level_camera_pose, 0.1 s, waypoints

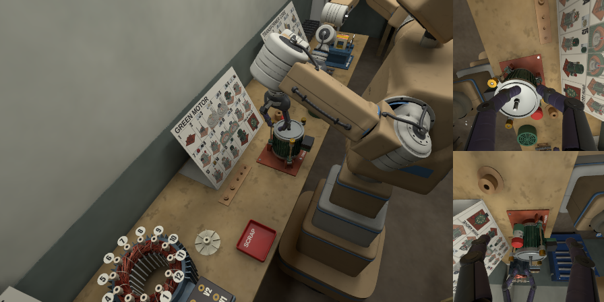R 255 681 845, -30 84 -45, 83 0 -56, 126, tips 0 -75 146, 0 74 147. L 117 664 679, 0 100 0, -78 0 62, 25, tips 0 21 146, 0 -21 146. Base. Camera 862, -7 76 65, 100 9 0
R564670461470584455583500444126t500500500i500500500 L529666420500600500422500562025t500500500i500500500 B500500500

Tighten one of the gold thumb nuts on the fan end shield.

Ri500499500 L529666425500600500402500481026
